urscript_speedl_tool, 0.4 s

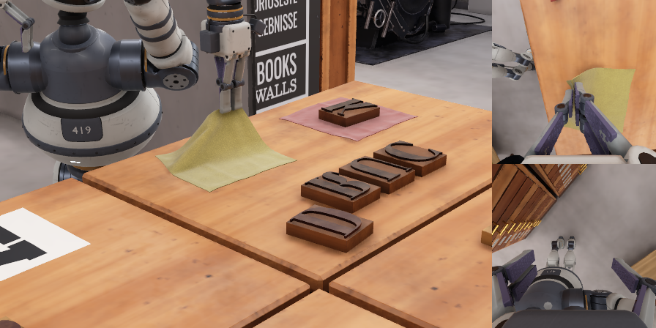R -501 379 1573, 0 100 0, -100 0 -1, 120. L -41 446 1425, 0 100 0, 64 0 -77, 2. Camera 529, -1 37 93, 100 2 0

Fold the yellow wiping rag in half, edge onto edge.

speedl(in_tool([0.000, 0.000, 0.000, 0.00, 0.00, 0.00]), a=5) # right
rq_move(0) # right
speedl(in_tool([0.001, 0.013, -0.003, 0.00, 0.00, 0.00]), a=5) # left
rq_move(255) # left
